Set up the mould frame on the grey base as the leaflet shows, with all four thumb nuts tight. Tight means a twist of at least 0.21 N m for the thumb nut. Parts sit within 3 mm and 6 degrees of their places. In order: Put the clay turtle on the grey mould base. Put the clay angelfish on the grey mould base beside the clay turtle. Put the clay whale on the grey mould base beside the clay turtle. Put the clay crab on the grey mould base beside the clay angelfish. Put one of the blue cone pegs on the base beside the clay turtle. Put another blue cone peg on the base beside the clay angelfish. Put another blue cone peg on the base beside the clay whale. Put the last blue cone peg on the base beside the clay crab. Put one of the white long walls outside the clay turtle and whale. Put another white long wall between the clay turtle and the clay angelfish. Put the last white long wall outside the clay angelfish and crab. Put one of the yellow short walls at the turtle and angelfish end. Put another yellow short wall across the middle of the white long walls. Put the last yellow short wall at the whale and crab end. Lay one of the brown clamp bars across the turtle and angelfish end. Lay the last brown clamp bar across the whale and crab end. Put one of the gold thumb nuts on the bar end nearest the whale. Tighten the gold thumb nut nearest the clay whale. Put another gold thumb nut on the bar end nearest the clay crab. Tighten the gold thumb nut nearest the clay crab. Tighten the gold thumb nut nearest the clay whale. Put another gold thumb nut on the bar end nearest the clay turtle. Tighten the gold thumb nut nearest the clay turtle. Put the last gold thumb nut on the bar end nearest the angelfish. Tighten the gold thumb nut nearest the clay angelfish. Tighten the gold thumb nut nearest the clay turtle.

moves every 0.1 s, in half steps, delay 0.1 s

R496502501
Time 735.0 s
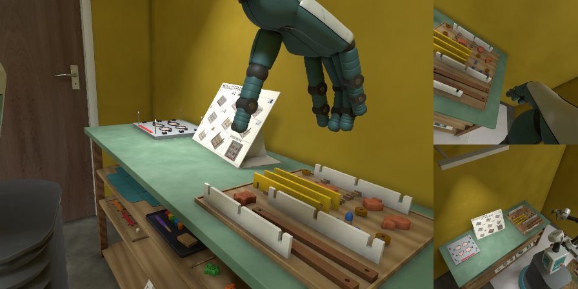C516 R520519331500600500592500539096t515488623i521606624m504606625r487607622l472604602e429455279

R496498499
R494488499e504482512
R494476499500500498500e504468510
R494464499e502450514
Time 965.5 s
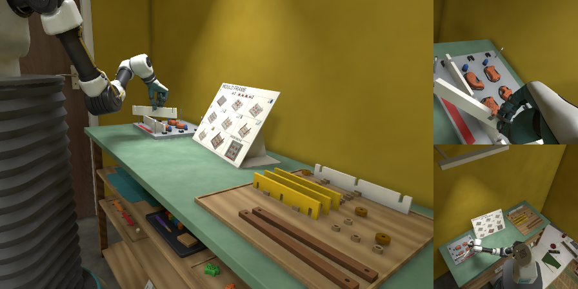C516 R431557590500600500553500585002t515537624i523555626m507555625r490543556l479538556e407539495

hold
hold
hold
R504500499
R510500515500508500500
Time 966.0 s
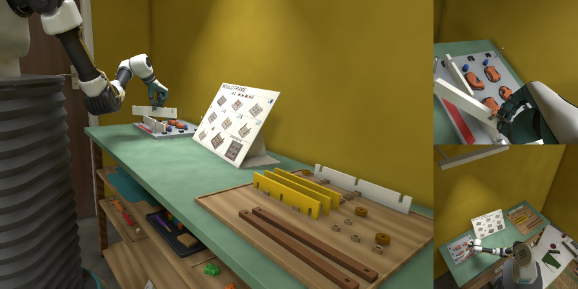C516 R430557590500600500553500585002t515537624i523555626m507555625r490543556l479538556e406539495

R519500531500516500500
R527500552500524500500
R535502563500530500500
R538502569500534500500
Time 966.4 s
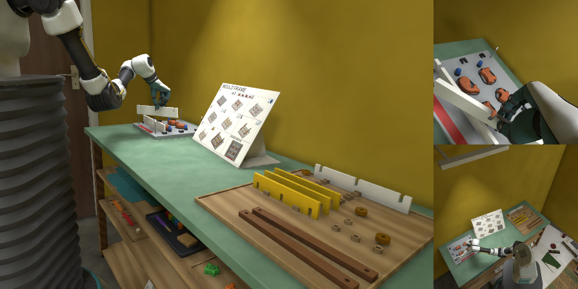C516 R435557600500600500565500576002t515537624i523555626m507555625r490543556l479538556e404534505

R538508569502534500500
R535522567502534500500
R532536560502530500500
R523542539502520500500
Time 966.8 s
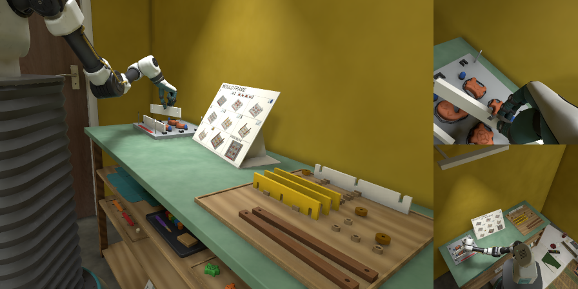C516 R441560612500600500579500561002t515537624i523555626m507555625r490543556l479538556e402523520

R513542518502510500500
R505530503
hold
hold
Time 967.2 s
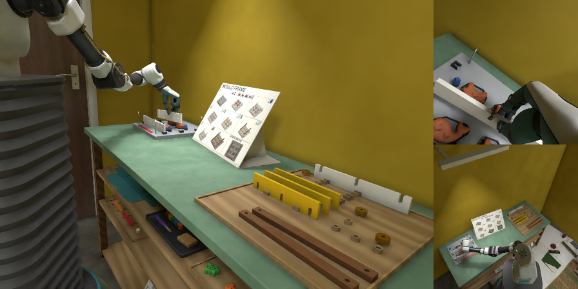C516 R443567616500600500583500556002t515537624i523555626m507555625r490543556l479538556e401520524

hold
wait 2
R503500495
R507500495
hold
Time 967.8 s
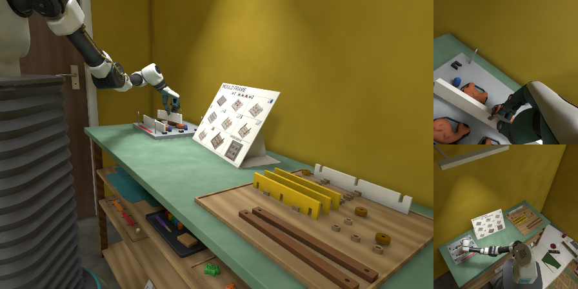C516 R443567616500600500583500556002t515537624i523555626m507555625r490543556l479538556e402520523

hold
hold
R501510496506502501500
R503520495511502502500
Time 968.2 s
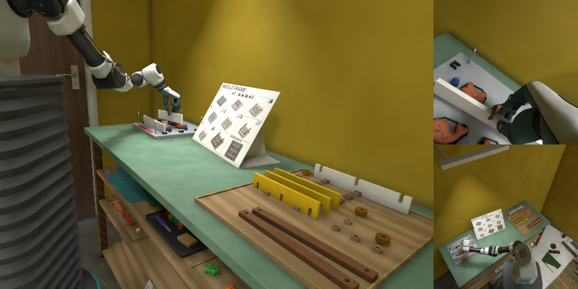C516 R444568616500600503583499555002t515537624i523555626m507555625r490543556l479538556e402521523

R505528493511502504500
R505526493509502503500
R501518496
hold
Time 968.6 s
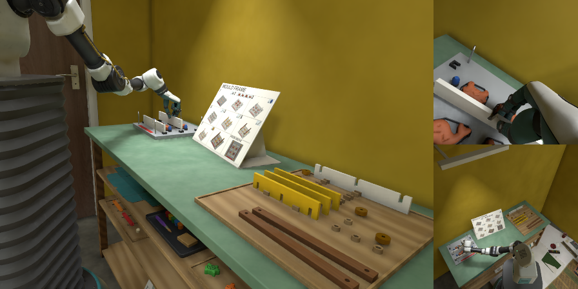C516 R444572615499600507584497555002t515537624i523555626m507555625r490543556l479538556e402523520

hold
hold
R503500495502498502500
R503502495
R503508495
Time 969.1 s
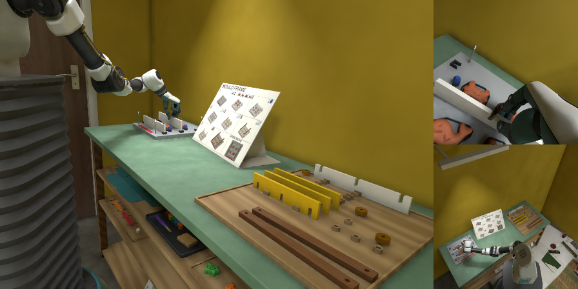C516 R444572616498600508583497555002t515537624i523555626m507555625r490543556l479538556e403524519

R502514498
R502518498
R502516498
R501510496
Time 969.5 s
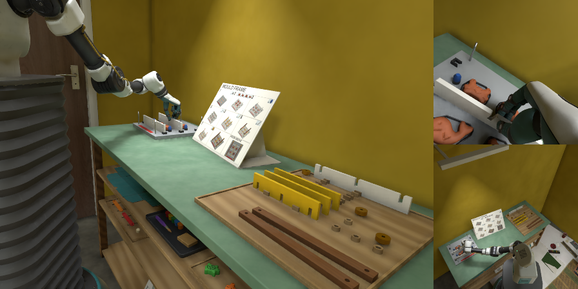C516 R444575615498600508583497555002t515537624i523555626m507555625r490543556l479538556e402524520

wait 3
Rt503519493i498489496m499492497l500499501
Rt501507498i499496499m500497499
Rt500499500i500501500m500501500l500501500
Rt500497500i500503500m500503500l500501499
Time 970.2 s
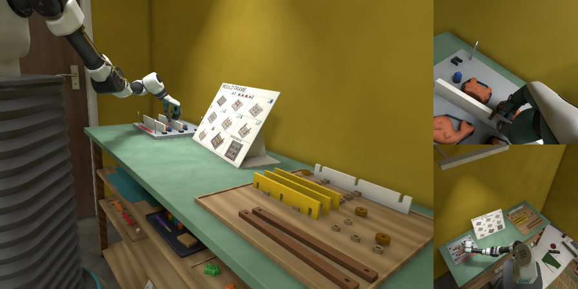C516 R444575615498600508583497555004t515536624i523556626m507556625r490543555l479538556e402524520

R502504498t500495500i500505500m500505500
Rt500494500i500509500m500507500r500498504l500500502
Rt500496500i500505499m500505500
Rt500499500i501502499m500502500r500498507l501500502
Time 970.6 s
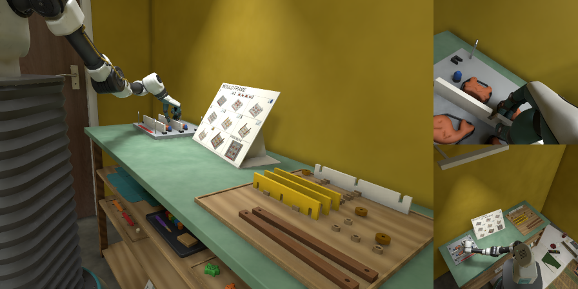C516 R444576615498600508583497555016t515531624i523563626m507562625r490542558l478538557e402524520

R502496498r500499504l501500502
R502474498
R501450496r500500502l500501501
R503424495
